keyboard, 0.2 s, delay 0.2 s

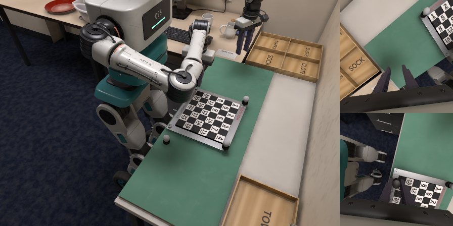R 113 697 864, 0 100 0, 93 0 -37, 26. L 349 641 1042, 0 100 0, -83 0 -55, 40. Base. Camera 788, 0 72 69, 100 1 0

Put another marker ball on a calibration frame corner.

R> d1 f13 w6 q1 x5
